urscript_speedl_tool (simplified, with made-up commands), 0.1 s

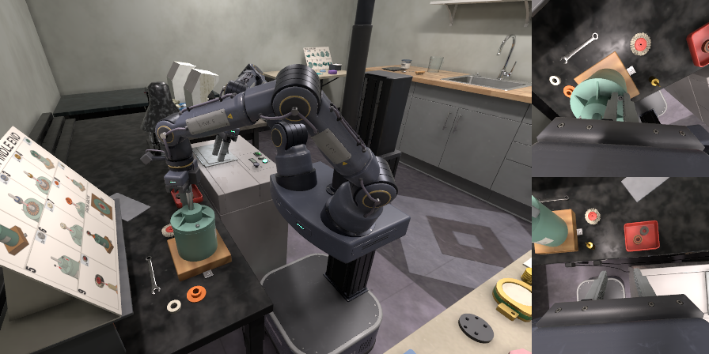R -171 413 889, -33 93 -18, -47 0 88, 48. L -223 452 641, 0 100 0, 15 0 99, 9. Base. Camera 1366, 0 49 87, 100 0 0

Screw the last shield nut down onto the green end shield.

right: speedl(in_tool([0.000, 0.000, 0.000, 0.00, 0.00, 0.00]), a=5)
right: rq_move(145)
left: speedl(in_tool([0.001, 0.000, 0.000, 0.02, -0.07, 2.09]), a=5)
left: rq_move(255)
set_base([0.000, 0.000, 0.00])
